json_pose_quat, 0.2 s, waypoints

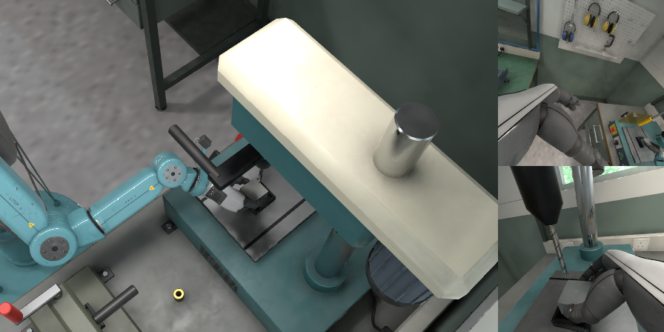R 486 -589 183, 76 -8 -64, -10 -99 1, 27, tips 15 17 124, 14 74 125, 6 45 62. L 452 48 596, -8 -83 -55, -93 -13 34, 96, tips 15 12 123, 21 -106 124, 4 -106 125. Camera 49 -950 1379, 35 31 -88, 75 -66 6
{"right": {"position": [0.486, -0.589, 0.183], "rotation": [0.025, 0.906, -0.046, 0.421], "gripper": 0.027, "thumb": [0.015, 0.017, 0.124], "index": [0.014, 0.074, 0.125], "middle": [0.006, 0.045, 0.062]}, "left": {"position": [0.452, 0.048, 0.596], "rotation": [0.409, 0.714, -0.516, 0.236], "gripper": 0.096, "thumb": [0.015, 0.012, 0.123], "index": [0.021, -0.106, 0.124], "middle": [0.004, -0.106, 0.125]}}

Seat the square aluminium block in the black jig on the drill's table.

{"right": {"position": [0.497, -0.590, 0.181], "rotation": [0.025, 0.905, -0.047, 0.422], "gripper": 0.012, "thumb": [0.017, 0.044, 0.118], "index": [0.018, 0.047, 0.118]}}
